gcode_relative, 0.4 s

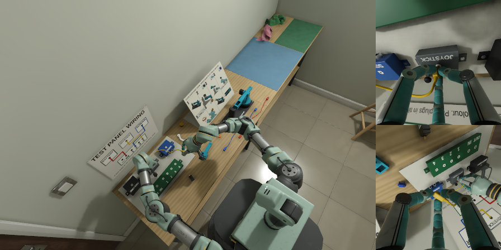R 546 -65 1015, 41 35 -85, 64 55 53, 16, tips 0 -21 147, 13 6 149, -12 6 149. L 715 116 880, 25 -13 -96, -35 91 -21, 6, tips 0 8 144, 12 -5 145, -10 -5 145. Base. Camera 142 212 2069, 41 -34 -85, -75 -65 -10

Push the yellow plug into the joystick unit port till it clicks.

T1 G91 G1 X-0.4 Y0.2 Z0.2 A0.0 B0.0 C0.0 S1.1
T2 G91 G1 X0.3 Y1.1 Z-3.5 A0.0 B0.0 C0.0 S22.9
T2 M100 (thumb) 1.0 1.1 0.6
T2 M100 (middle) 0.9 -0.8 -0.1
